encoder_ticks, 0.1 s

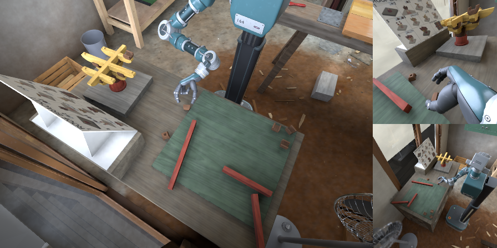R joints 26 39 -71 129 -24 -97 149, 484 -82 912, 68 38 -63, 48 -88 -1, 51, tips 15 14 124, 24 80 125, 6 80 125, -10 40 66, -21 39 60. Torso joints 745. Base. Camera 928 241 1707, -38 -27 -88, -58 82 0
2349,2496,1235,3521,1775,949,3744,51,15,14,124,24,80,125,6,80,125,-10,40,66,-21,39,60,745,0,0,2048

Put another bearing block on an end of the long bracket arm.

2348,2491,1233,3517,1771,949,3744,52,15,14,124,24,80,126,6,80,125,-10,40,66,-21,39,60,745,0,0,2048
